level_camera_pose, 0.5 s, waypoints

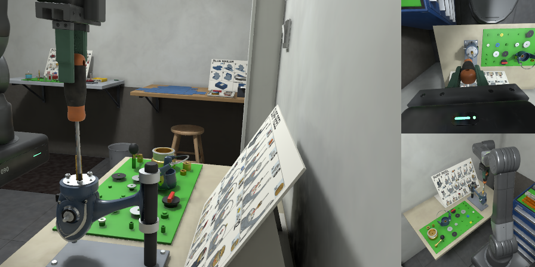R -190 46 512, -3 100 0, 7 0 100, 31. Base. Camera 373, 1 25 97, 100 -5 0
R452512378497600500507500600031 B500500500

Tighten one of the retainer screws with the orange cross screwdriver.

R452511378496600498464500593001
